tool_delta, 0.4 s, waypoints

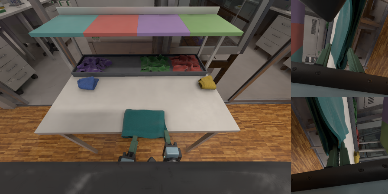R 102 514 177, 0 24 97, 0 -97 24, 4. L -47 505 141, 18 17 97, 0 99 -17, 40. Base. Head 0 52. Camera 1337, 0 78 62, 100 0 0

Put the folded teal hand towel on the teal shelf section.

R499504500500500500515 L500500500500500500500 E500500
